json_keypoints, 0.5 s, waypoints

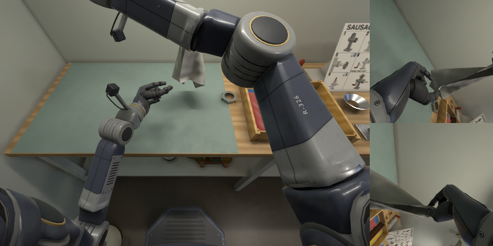R 638 6 1239, 23 -86 -45, 97 26 0, 0, tips 13 40 124, 16 53 125, 7 45 63, -11 43 56, -22 42 51. L 536 70 1048, 53 -85 0, -81 -50 31, 20, tips 15 -23 124, 15 -71 125, 6 -43 74, -10 -40 66, -22 -39 60. Base. Head 0 55. Camera 106 1 1431, 57 0 -82, 0 -100 0
{"right": {"points": [610.7, 110.0, 1292.6, 628.7, 3.8, 1238.7, 648.1, 9.0, 1238.8], "thumb": [13.3, 40.0, 123.6], "index": [16.5, 52.8, 125.1], "middle": [6.8, 45.1, 63.0], "ring": [-10.6, 42.6, 55.9], "little": [-22.0, 41.9, 50.8]}, "left": {"points": [473.2, 172.1, 1047.9, 520.1, 60.0, 1054.0, 552.3, 79.9, 1041.6], "thumb": [15.4, -22.6, 124.2], "index": [15.2, -71.4, 125.2], "middle": [6.4, -43.4, 74.2], "ring": [-9.7, -40.1, 66.2], "little": [-21.5, -38.8, 59.8]}, "base": [0.0, 0.0, 0.000], "head": [0.000, 0.958]}

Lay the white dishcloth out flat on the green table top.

{"right": {"points": [610.8, 109.9, 1292.6, 628.9, 3.8, 1238.7, 648.2, 8.9, 1238.7], "thumb": [19.3, 70.3, 108.8], "index": [23.0, 22.9, 108.1], "middle": [6.7, 45.1, 63.0], "ring": [-10.3, 42.6, 55.9], "little": [-21.5, 41.6, 51.3]}, "left": {"points": [508.7, 115.5, 1047.0, 555.6, 3.4, 1053.1, 587.9, 23.4, 1040.6], "thumb": [15.5, -22.6, 124.2], "index": [15.1, -71.1, 125.2], "middle": [6.4, -43.4, 75.0], "ring": [-9.8, -40.1, 66.8], "little": [-21.3, -39.0, 59.1]}, "base": [-0.1, -0.1, 0.000]}
